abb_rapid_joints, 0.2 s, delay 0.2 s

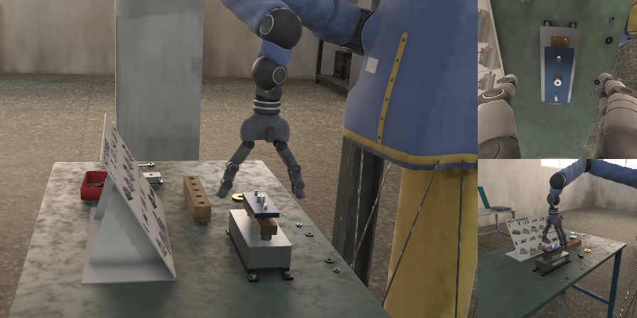R joints 108 -2 -106 100 -71 14 23, 626 230 162, 1 0 -100, -98 20 0, 152, tips 0 -88 178, 15 89 179, -15 88 179. Torso joints 725. Base. Camera 1184 1356 604, -39 -88 -29, -92 39 5
MoveAbsJ [108.2,-1.6,-106.0,100.3,-70.5,14.4,23.1], vmax, fine, tool0;
g_MoveTo 152.3;
Set_thumb [0.0,-88.3,178.1];
Set_index [15.2,88.5,178.9];
Set_middle [-15.2,88.4,179.0];
Set_torso [725.4];
Set_base [0.0,0.0,0.0];

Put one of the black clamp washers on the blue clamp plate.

MoveAbsJ [109.0,-2.0,-106.0,100.8,-70.1,14.9,24.2], vmax, fine, tool0;
g_MoveTo 142.4;
Set_thumb [0.0,-81.7,176.8];
Set_index [15.2,80.4,178.4];
Set_middle [-15.2,80.2,178.5];
